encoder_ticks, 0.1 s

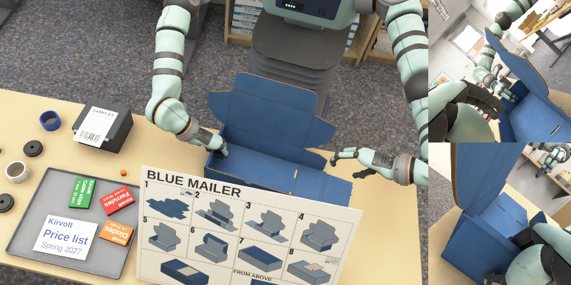R joints 117 39 -128 47 -15 77 71, 665 -100 809, -13 14 -98, 7 99 13, 4, tips 12 28 103, 17 44 102, 5 46 100. L joints 89 43 -14 37 152 -130 -29, 665 213 923, -3 -42 -91, 7 90 -42, 49, tips 12 -9 104, 18 -70 105, 4 -70 105. Torso joints 105. Base. Camera 1193 70 1717, -51 -17 -84, -34 94 2
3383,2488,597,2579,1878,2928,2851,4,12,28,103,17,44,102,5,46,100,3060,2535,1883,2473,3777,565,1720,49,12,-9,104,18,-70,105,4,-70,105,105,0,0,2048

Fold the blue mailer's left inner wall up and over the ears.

3357,2467,601,2532,1875,2958,2836,0,13,46,96,17,35,98,4,39,96,3070,2531,1882,2453,3775,559,1715,49,13,-9,104,17,-70,105,4,-70,105,104,0,0,2048
